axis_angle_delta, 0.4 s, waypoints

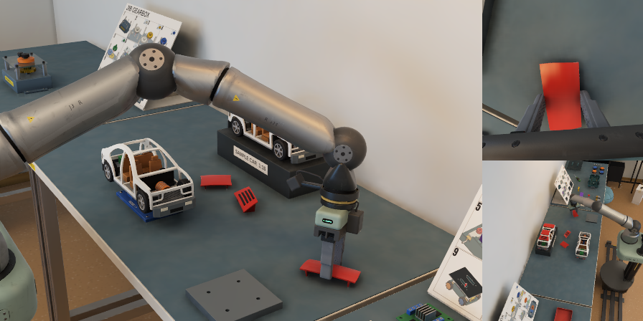R 617 -279 22, -12 -7 -99, 84 52 -14, 49. Base. Camera -78 -1051 671, 50 77 -39, 84 -54 0

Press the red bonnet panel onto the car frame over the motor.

position: -1.4 3.2 4.0; rotation: -0.01 -0.13 -0.99 10.8; gripper: 3.8
base: 0.0 0.0 0.0
